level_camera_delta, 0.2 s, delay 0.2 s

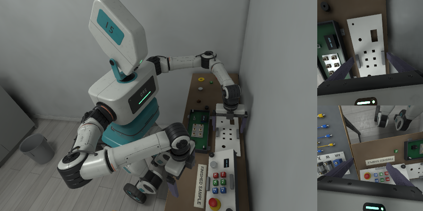R -14 698 348, 0 100 0, 53 0 85, 128. L 244 828 665, 1 100 0, 97 -1 -24, 128. Base. Camera 868, -11 67 74, 99 16 0

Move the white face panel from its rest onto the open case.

R500500500 L500511500500500501476 B500500500
